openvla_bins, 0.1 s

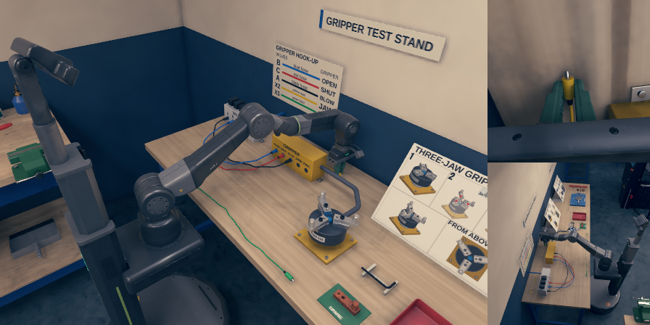R 396 41 1452, 1 81 59, -83 33 -44, 13. Base. Camera 1764, -2 -81 -59

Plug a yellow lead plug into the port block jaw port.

128 126 127 128 128 128 0 128 128 128
